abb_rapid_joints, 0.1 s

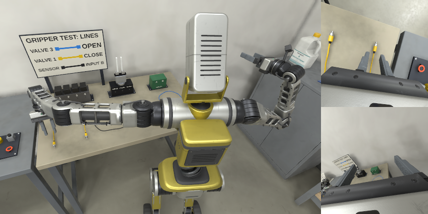R joints 24 58 57 140 -80 85 33, 298 -298 451, 88 47 -7, 45 -86 -24, 110. L joints 80 91 -96 52 -89 102 159, 180 686 69, -41 -15 -90, -34 94 0, 30. Torso joints 385. Base. Camera -490 242 860, 72 -12 -68, -10 -99 7
T_ROB_R: MoveAbsJ [23.8,57.7,57.0,140.1,-79.6,85.5,33.1], vmax, fine, tool0;
T_ROB_R: g_MoveTo 110.0;
T_ROB_L: MoveAbsJ [79.5,91.0,-95.5,51.8,-88.8,102.2,159.3], vmax, fine, tool0;
T_ROB_L: g_MoveTo 30.0;
Set_torso [385.3];
Set_base [0.0,0.0,0.0];

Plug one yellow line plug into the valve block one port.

T_ROB_L: MoveAbsJ [78.6,91.4,-96.3,52.6,-87.9,100.8,159.5], vmax, fine, tool0;
Set_base [0.0,-0.1,0.0];
